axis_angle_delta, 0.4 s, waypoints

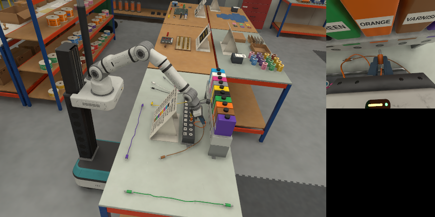R 791 -182 135, 50 0 -86, 0 -100 0, 13. Base. Camera 599 -1275 1066, -5 78 -62, 99 12 7

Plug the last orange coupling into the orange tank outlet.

position: 0.8 0.0 0.2; rotation: 0.46 0.84 0.29 0.1; gripper: 0.0
base: 0.0 0.0 0.0
